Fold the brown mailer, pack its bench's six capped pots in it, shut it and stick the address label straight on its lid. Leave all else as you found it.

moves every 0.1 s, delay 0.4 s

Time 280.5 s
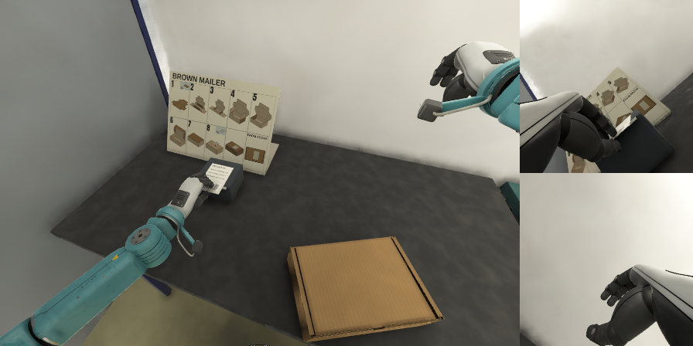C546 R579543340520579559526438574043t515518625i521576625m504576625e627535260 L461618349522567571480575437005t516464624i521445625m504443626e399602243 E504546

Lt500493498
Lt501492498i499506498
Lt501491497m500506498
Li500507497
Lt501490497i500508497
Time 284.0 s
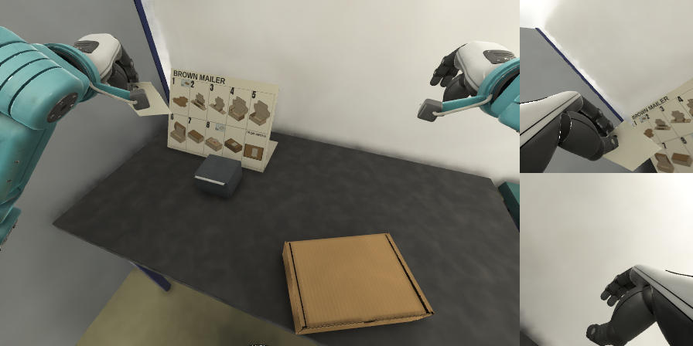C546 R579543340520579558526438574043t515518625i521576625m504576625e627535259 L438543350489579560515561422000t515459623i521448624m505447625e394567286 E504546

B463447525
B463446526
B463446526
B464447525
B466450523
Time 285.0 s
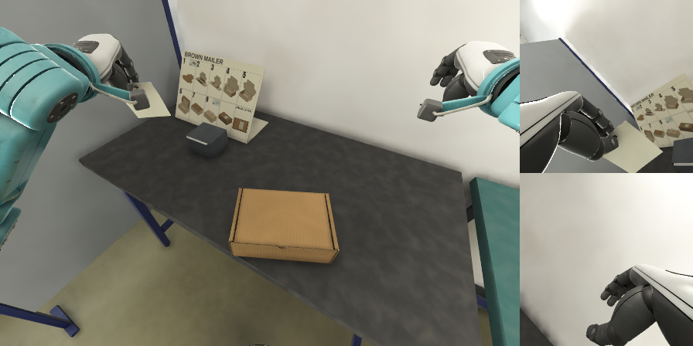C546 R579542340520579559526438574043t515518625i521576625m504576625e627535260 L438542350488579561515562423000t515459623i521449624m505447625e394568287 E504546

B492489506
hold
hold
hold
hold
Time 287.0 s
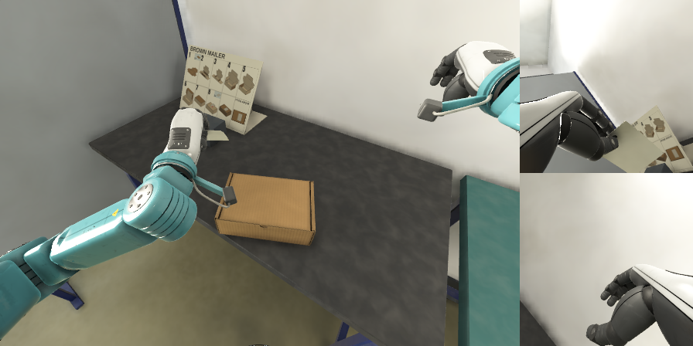C546 R579542340520579559526438574043t515518625i521576625m504576625e627535260 L469564344499557582504582443000t515459623i521449624m505447625e405589279 E504546

L543532491513507500500e525512496
L540530491511506500500e525508499
L525518495507504500500
L509506498
hold
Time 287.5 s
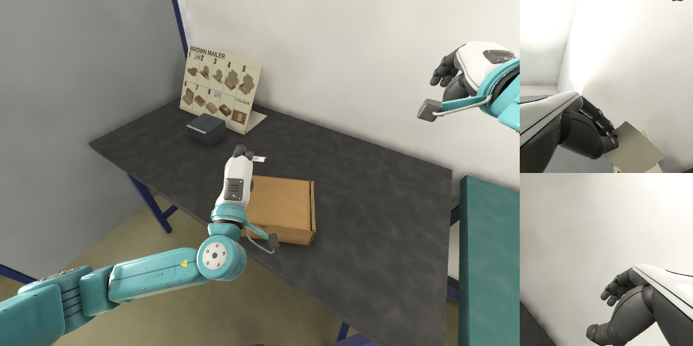C546 R579543340520579559526438574043t515518625i521576625m504576625e627535260 L493581339509536593498593464000t515459624i521449624m505447625e417600272 E504546

hold
hold
hold
L499499501
L498499501
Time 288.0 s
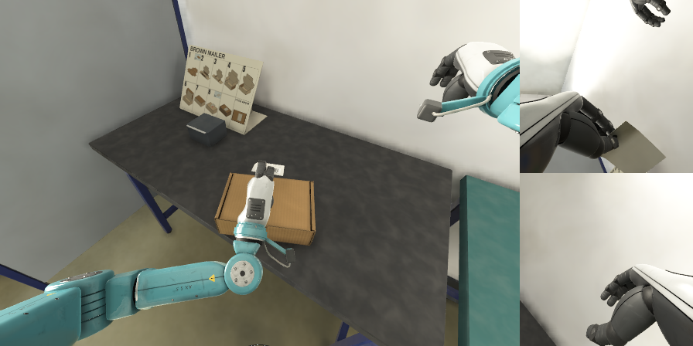C546 R579543340520579559526438574043t515518625i521576625m504576625e627535260 L504589337514526596496597474000t515459624i521449625m505447625e424602272 E504546

hold
hold
hold
R494508501496494498500t500501500 L500511496
R487515503491487496500t500509499i500495500m500497500 L501522493
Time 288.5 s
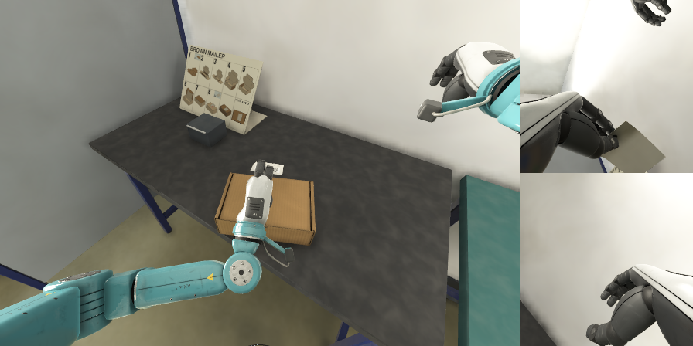C546 R579543340520579559526438574043t515518625i521576625m504576625e627535260 L504589337514526595496597474000t515459624i521449625m505447625e423602272 E504546

R485519503489485496500t500503500i500499501m500498500 L501526491
R485518503490485496500t500507499i500496500m500497499 L500525491
R484518503490484496500t500498500i500499500m500499500 L499523491
R484518504490484496500t500498500m500499500 L499521491
R484518504490484496500 L499519491
R484519504490485496500 L499517492
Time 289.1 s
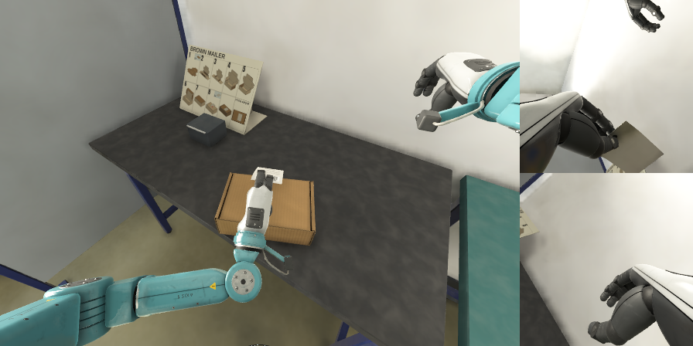C546 R574548341515584553512446583036t515523624i521573625m504574625e627536259 L504596334514526596496597474000t515459624i521449625m505447625e424604269 E504546

R484519503490485496500 L499516492e500502498
R484519503490484495500 L499516493e500502498
R484518504490484495500 L499510496t502491496
R484518504489485496500 L500504498
R484518504489485496500e491497514
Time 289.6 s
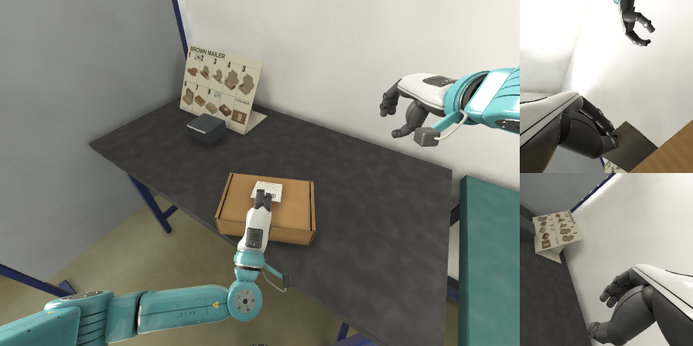C546 R566558342509591540483462591036t515521624i521572625m504573625e626537261 L503607330514526596496597474000t515459624i521449625m505447625e424606264 E504546

R484519504490485496500
R484518504490485496500
R483519503490485496500
R483519504490484495500
R483519504490484495500
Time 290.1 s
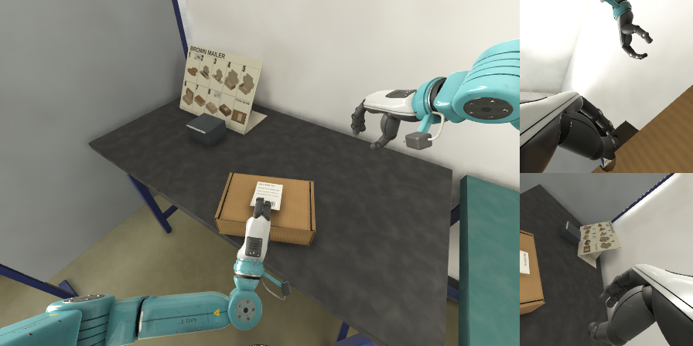C546 R557569344508597523454483587036t515521624i521572625m504573625e622536268 L503611327514526596496597474000t516459623i521449625m505447625e425607264 E504546

R484519503490485496500
R484519503490485496500
R483519504490485495500
R483519504490485495500
R483520503490485495500
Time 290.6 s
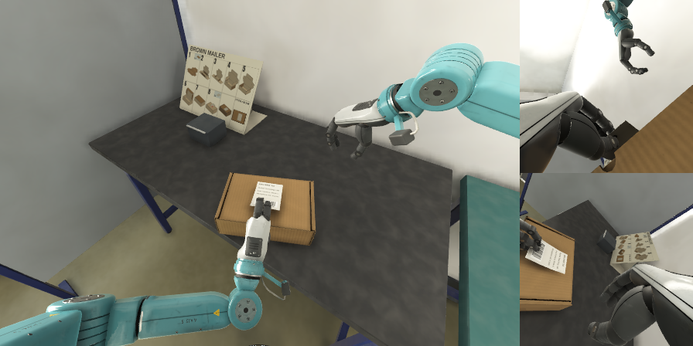C546 R548579345512599507430503571036t515521624i521572625m504573625e614537278 L503611327514526595496597474000t516459623i521449625m505447625e425607263 E504546

R484519503490486496500
R490511502494491498500
hold
hold
R500500500
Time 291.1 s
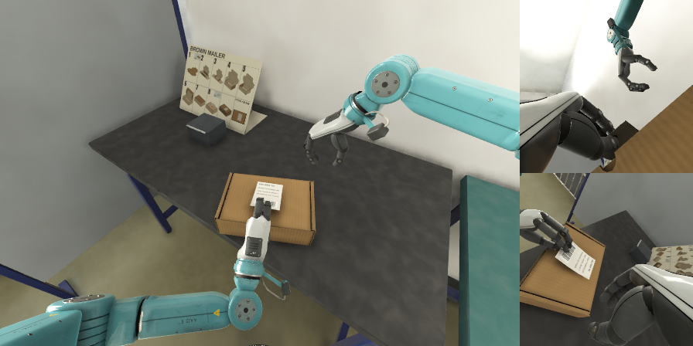C546 R540589346521598493414522547036t515521624i521572625m504573625e600541289 L503611327514526595496597474000t516459623i521449625m505447625e425607263 E504546

hold
R489506500
R471515498e482503509
R457522497
R453524497
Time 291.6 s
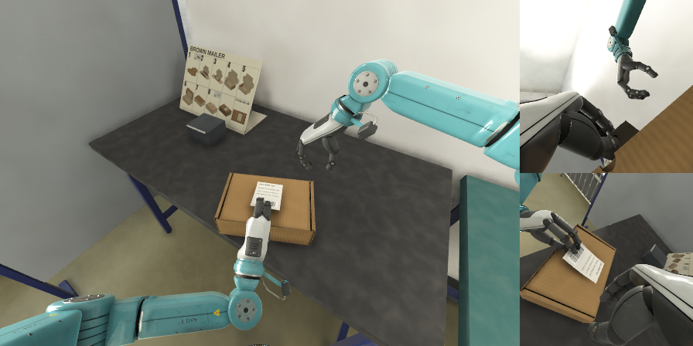C546 R537592347523597490411526538036t515521624i521572625m504573625e595542292 L503611327514526595496597474000t516459623i521449625m505447625e424607264 E504546

R458528497
R467533498
R479532499
R491524499
R499514500
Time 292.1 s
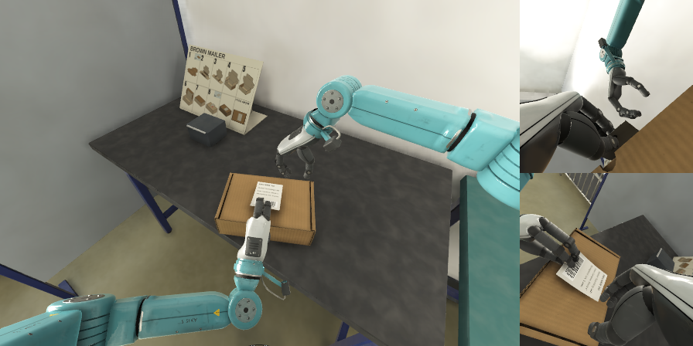C546 R521601346524597489411526539036t515521624i521572625m504573625e585545296 L503611328514526595496597474000t516459623i521449625m505447625e425607264 E504546

R501507500i500501500
Ri500503501
Lt501492497i499509496m500502499
Ri500505501m500502501
Rm500503501
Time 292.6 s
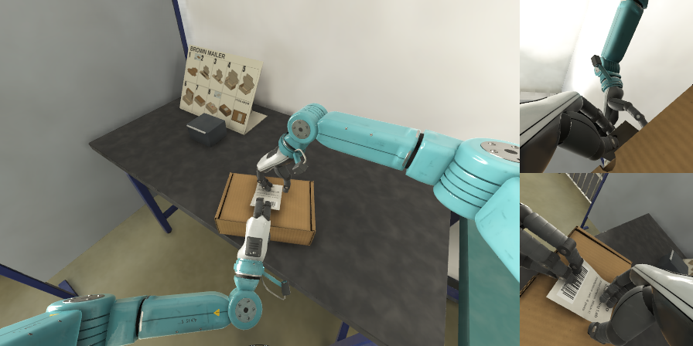C546 R511613345523597490411525539034t515521624i521570625m504572625e577552298 L503611328514526595496597474000t516459623i521449625m505448625e425607264 E504546

Ri500506501
Ri500507501 Lt501496499i499504499m500501500
R502505499499500498500m500504502 Lt500499500i500499500m501500500
Ri501508502 Lt500501500m500499500
Lt500502500i500498500m500498500
Ri501508502 Lt500502500i500498500m500497500
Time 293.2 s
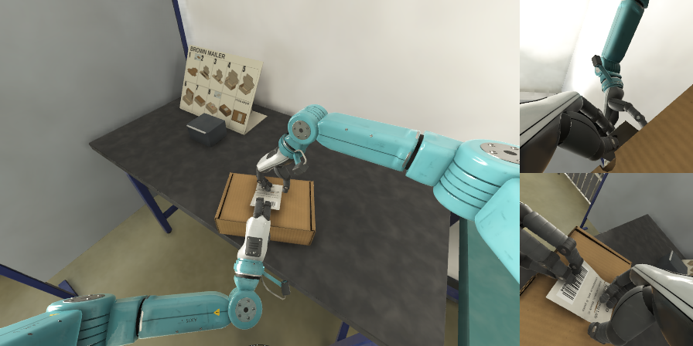C546 R511613346522597490411524539034t515521624i521569625m504571624e577552298 L503611328514526595496597474000t516460623i521449624m504448625e425607264 E504546

Ri500509501 Lt500503500i500497500m500497500
Lt500506500i500493500m500493500
Ri500510501m500504501 Lt500508500
Lt500508500i500495500
Rm500504502 Li500497501
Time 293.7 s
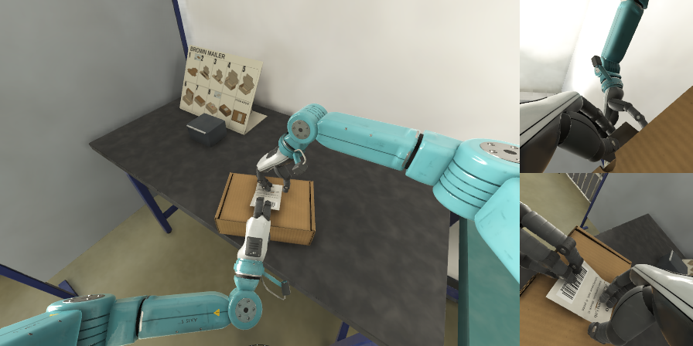C546 R511613346523597490411525539035t515521624i521570625m504572625e577552298 L503611328514526595496597474001t515462624i521447625m505445625e425607264 E504546

Ri500510501 Lt501504501m499499500
Lt501502501
Ri501510501 Lt501501501
Ri501510501
Lt500499500
